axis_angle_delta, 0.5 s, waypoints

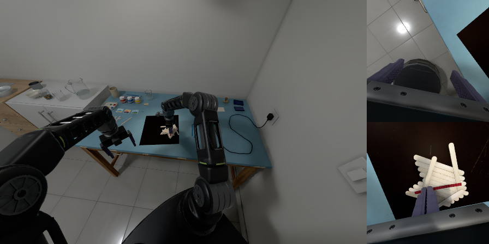R 569 -344 19, 0 0 -100, 81 -58 0, 1. L 516 -9 171, 0 0 -100, 0 -100 0, 110. Camera 36 -51 764, 54 -42 -73, -62 -79 0

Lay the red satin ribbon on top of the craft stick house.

right position: 0.0 0.0 0.0; gripper: 1.6
left position: 0.0 0.0 0.0; rotation: -0.69 -0.73 -0.01 0.1
